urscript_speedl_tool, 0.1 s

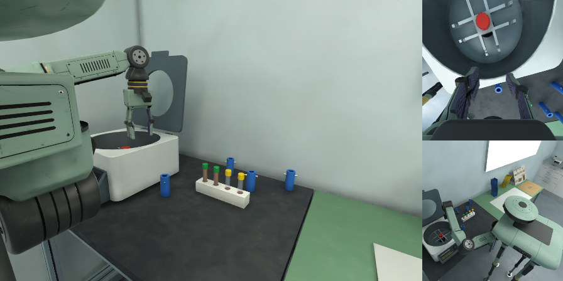R -245 179 719, -1 100 1, 78 0 63, 55. Base. Camera 385, 1 27 96, 100 -2 0

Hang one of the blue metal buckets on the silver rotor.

speedl(in_tool([-0.171, 0.056, 0.012, 0.03, -0.02, 0.56]), a=5)
rq_move(137)
set_base([0.000, 0.000, 0.00])
